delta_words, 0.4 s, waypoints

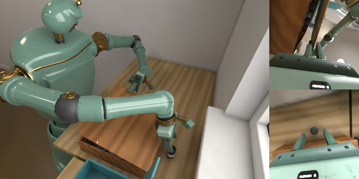R 157 577 382, 28 95 -12, -39 0 -92, 59. L -18 550 661, -41 0 -91, 21 -97 -9, 14. Base. Camera 672, 1 63 78, 100 -1 0

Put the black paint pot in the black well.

R down 5 away 1 tipaway 0 open 3 L right 0 tipaway 0 close 1 B500500500
